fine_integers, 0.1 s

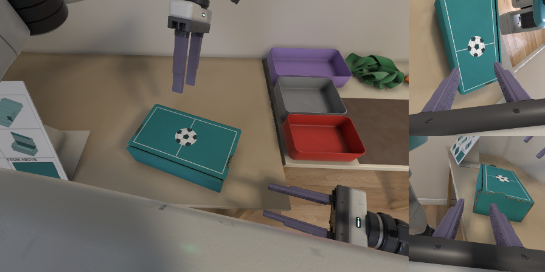R 264 -115 113, 16 95 -27, 99 -15 8, 50. L 480 137 222, -46 8 -88, -87 14 47, 68. Base. Head 12 58. Camera 137 14 547, 52 11 -85, 21 -98 0
26445,-11529,11350,-15090,-13877,-12258,5028,47972,13744,22224,18071,-21133,-5274,6781,0,0,0,2079,10120

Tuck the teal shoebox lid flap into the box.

done
